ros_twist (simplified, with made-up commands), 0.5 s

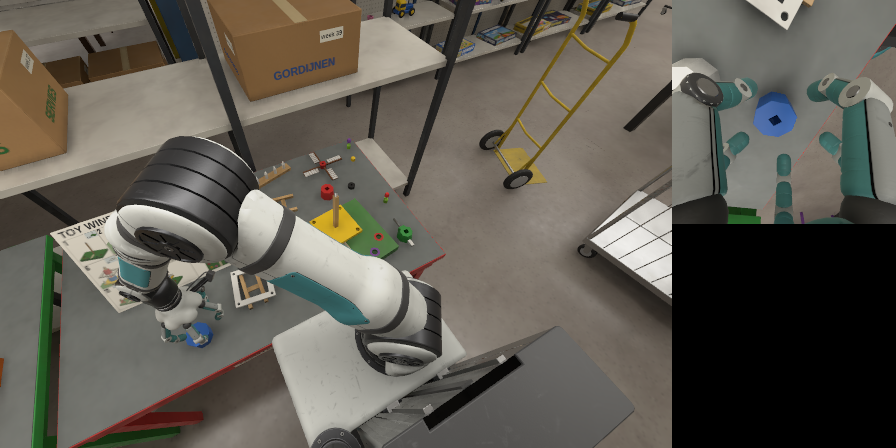R 353 397 106, -9 -2 -100, -86 50 7, 86, tips 0 -54 147, 47 -16 146, 29 40 146, -29 40 147, -47 -15 146. Base. Camera 4 157 888, 49 -26 -83, -46 -89 0

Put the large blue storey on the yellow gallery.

twist: {linear: {x: 0.004, y: 0.049, z: -0.012}, angular: {x: 0.12, y: 0.08, z: 1.02}}
gripper: {position: 0.086}
thumb: {thumb_x: 0.000, thumb_y: 0.007, thumb_z: 0.001}
index: {index_x: 0.003, index_y: 0.000, index_z: 0.000}
middle: {middle_x: 0.002, middle_y: 0.003, middle_z: 0.000}
ring: {ring_x: -0.002, ring_y: 0.004, ring_z: 0.001}
little: {little_x: -0.005, little_y: -0.002, little_z: 0.001}
cmd_vel: {linear: {x: 0.000, y: 0.000}, angular: {z: 0.000}}
